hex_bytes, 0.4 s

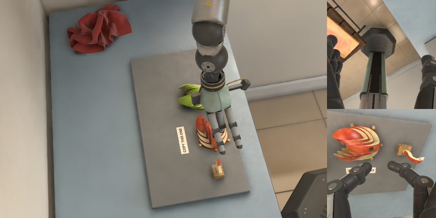R 50 1141 690, 3 98 -19, 34 -19 -92, 24, tips 0 -25 144, 23 102 130, 0 17 145, -23 101 131. L 308 867 271, 0 100 0, -82 0 57, 126, tips 0 76 145, 23 -74 147, 0 -74 147, -23 -74 147. Base. Camera 1270, -6 84 54, 100 8 0

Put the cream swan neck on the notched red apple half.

7C88808238648D4492E278008417F18007AC8548007877E2800798851800800800800800800000800800800800800800800800800800800800800800800
